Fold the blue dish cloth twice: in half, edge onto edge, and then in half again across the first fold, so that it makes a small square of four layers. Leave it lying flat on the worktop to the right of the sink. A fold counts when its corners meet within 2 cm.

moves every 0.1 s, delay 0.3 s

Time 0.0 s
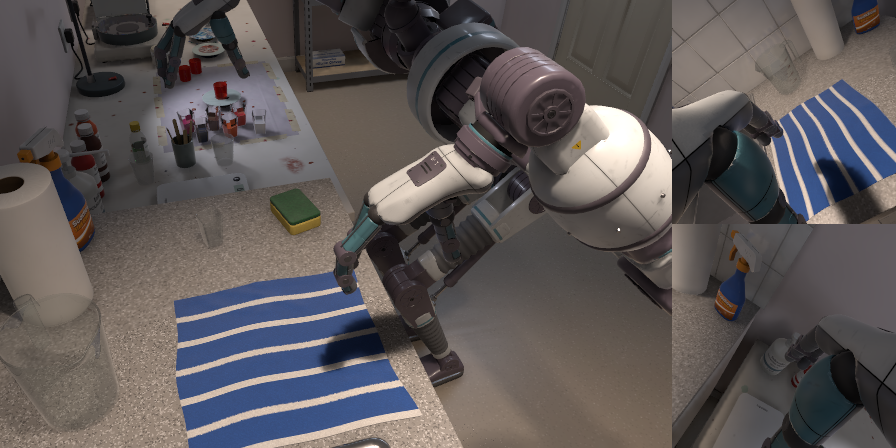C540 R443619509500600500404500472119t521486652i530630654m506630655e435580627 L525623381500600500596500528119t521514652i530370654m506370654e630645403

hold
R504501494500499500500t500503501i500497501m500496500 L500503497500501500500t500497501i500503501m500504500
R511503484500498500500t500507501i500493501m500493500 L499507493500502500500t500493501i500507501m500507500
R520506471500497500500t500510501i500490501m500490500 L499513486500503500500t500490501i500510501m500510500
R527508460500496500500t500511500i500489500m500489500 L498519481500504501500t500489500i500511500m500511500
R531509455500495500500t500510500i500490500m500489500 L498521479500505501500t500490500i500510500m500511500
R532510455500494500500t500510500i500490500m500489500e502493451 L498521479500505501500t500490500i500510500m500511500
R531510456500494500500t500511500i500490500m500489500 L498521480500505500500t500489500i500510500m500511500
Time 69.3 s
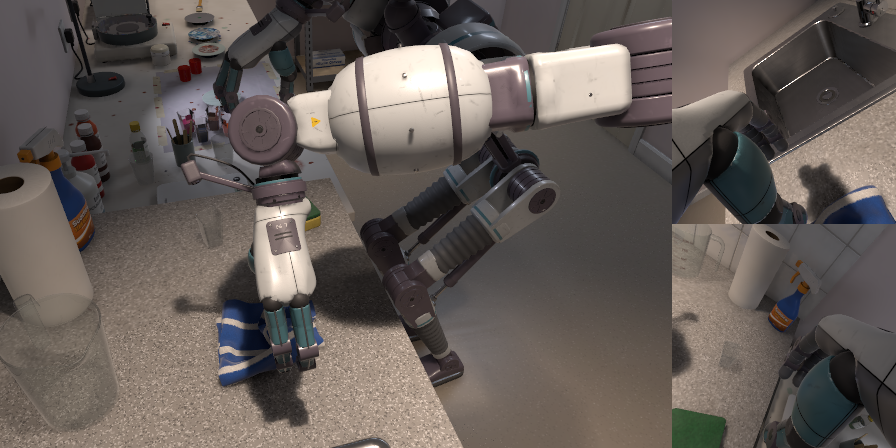C540 R473620478500600500404500471058t521519653i530597655m506597654e443564587 L489641369500600499471501596070t521487653i530397654m506397655e596568403

L534490516
L526493512
L518495508
L509498504
L503500501
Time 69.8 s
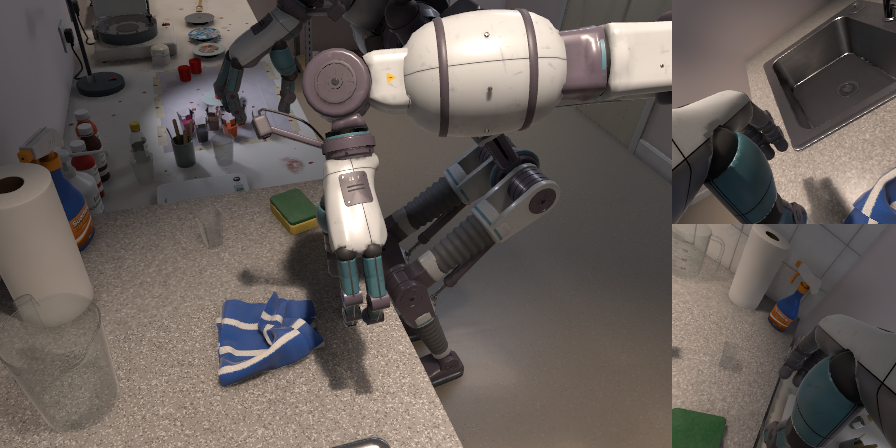C540 R473620478500600500404500471058t521519653i530597655m506597654e443564587 L509633380499600499471501596070t521487653i530397654m506397655e617566412

hold
L500500500
Rt500503500i500498500m500499500 L500499500500501500500t500498500i500502500m500502500
Rt500507500i500494500m500495500 L501499497500507500500t500495500i500506500m500505500
Rt500510500i500491500m500492500 L503500493500513500500t500491500i500509500m500509500
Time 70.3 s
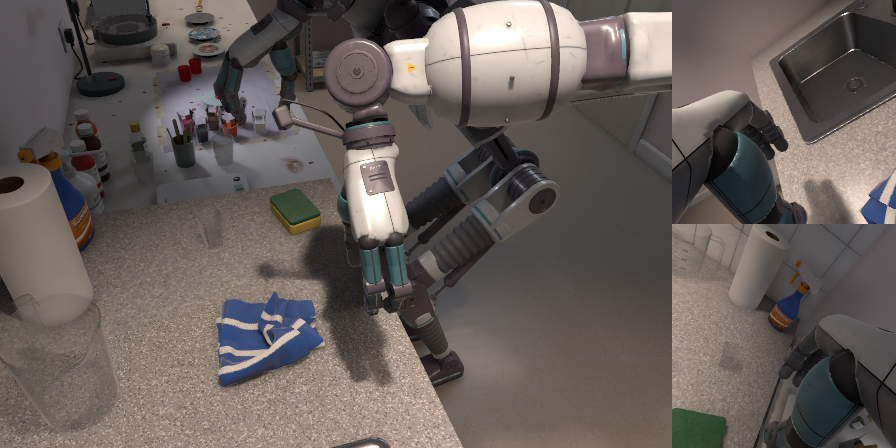C540 R473620478500600500404500471058t521519653i530597655m506597654e443564587 L515631382500600499471501596070t521487653i530397654m506397655e621565415

Rt500511500i500489499m500489500 L504499491500517500500t500489500i500511500m500511500
Rt500510500i500489500m500489500 L504499491500519500500t500489500i500506500m500506500
Rt500509500i500494500m500489500 L504499492500519500500t500494499i500505499m500502499
R500501498t500502500i500495500m500495500 L503499491499519501500t500502500i500501500m500502500
R502502489t500503500i500496500m500496500 L503499491499519501500t500501500i500503500m500504500
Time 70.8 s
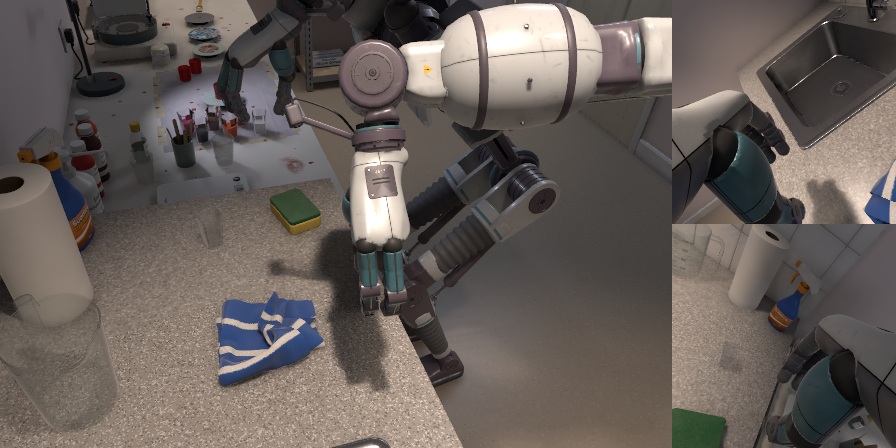C540 R473620478500600500404500471041t521528653i530589655m506590654e443564588 L515631380500600499487501599054t521479653i530405654m506405655e627568416

R504504477500499500500t500501499i500496499m500500499 L503500491500519500500i500499500m500500501
R507507462500497500500t501507498i500494498m500497499 L504500490500519500500t501486498i500508499m500503499
R508509450499496500500t500501500i500499500m500499500 L504500490500519501500t500499500i500500501m500501500
R510510445499496501500t500502500i500498500 L504499490500519501500t500498500i500500501
R510510445498496501500t500506499i500496500m500498500 L504499491500519501500t499504501i500498501
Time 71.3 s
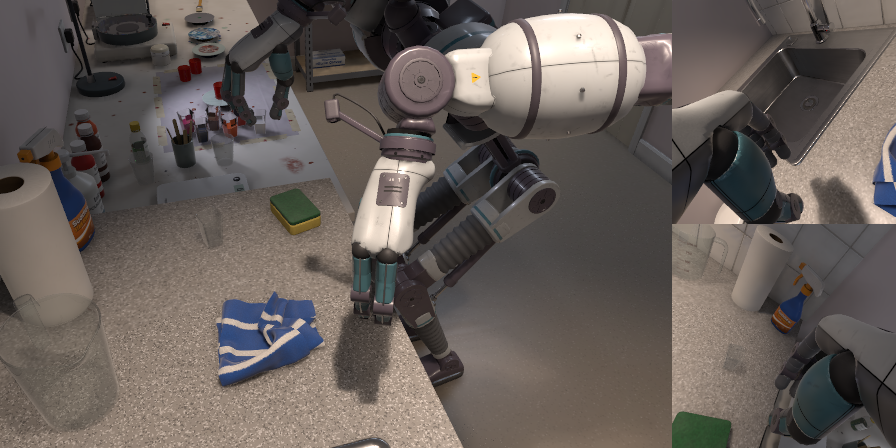C540 R474621473500600500404500471024t521536653i530579655m506580654e444564583 L517631375500600499522501598045t521475653i530410654m506410655e638574420

R510510446498496501500t500498500i500501500m500501500 L503499491500519501500
R509510446498496500500t500497501i500503501e516508459 L503499491500519501500t500501500
R509511446497495500500 L503500491500519500500
R509514447497496501500 L503500491500518500500
R509522451497496501500i500501500 L503500491501519500500
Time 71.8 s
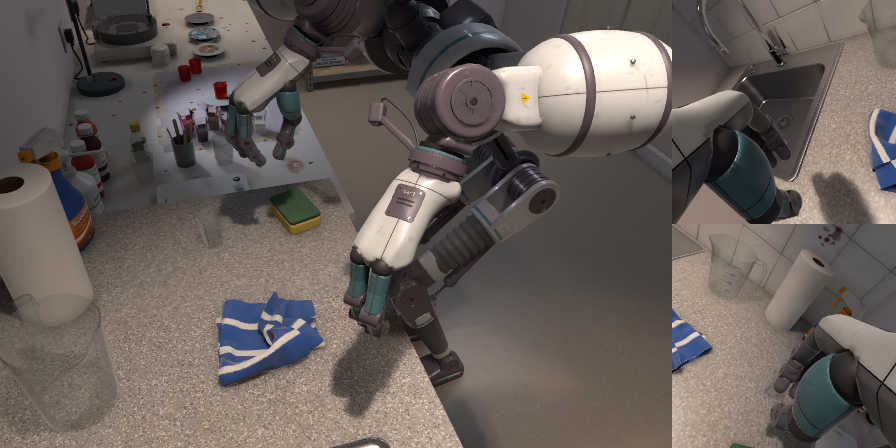C540 R479626446500600499407500464015t522542652i530574654m506578654e450569560 L518630371500600499554501584040t521472653i530412655m506411655e646581422

R509530455497496500500 L503499491501519500500
R507535463498496500500 L503500492500516501500
R505535472498496501500 L502500495500512501500
R503530481498497501500 L501500498500507500500
R502522487498498500500
